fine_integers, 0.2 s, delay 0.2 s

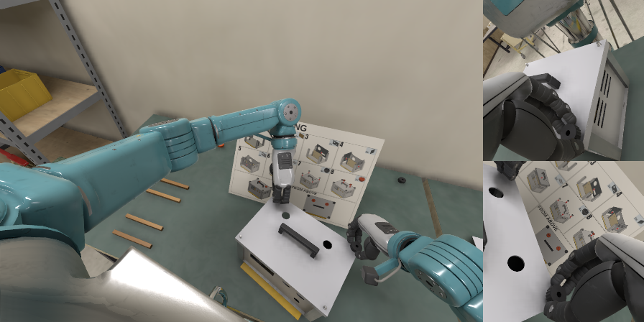R 395 -111 1008, -1 0 -100, 91 42 0, 18, tips 15 29 124, 24 62 125, 5 62 124. L 444 110 1008, 0 -1 -100, 83 56 0, 18, tips 16 -30 125, 24 -63 125, 6 -62 125. Base. Head 28 48. Camera 97 37 1515, 59 32 -74, 47 -88 0
39521,-11065,100781,-16913,-26407,20,1782,1462,2935,12402,2391,6201,12453,549,6233,12441,44416,10968,100777,14656,27715,-49,1790,1627,-2972,12461,2405,-6326,12520,576,-6198,12523,0,0,0,4918,8309

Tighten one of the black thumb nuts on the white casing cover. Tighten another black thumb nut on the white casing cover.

39571,-11064,100819,-20175,-24042,-7,2380,1530,2629,12417,2408,6652,12463,548,6580,12450,44318,10923,100895,18006,25752,56,2429,1623,-2621,12429,2400,-6746,12487,570,-6634,12505,-1,17,-2,4912,8309
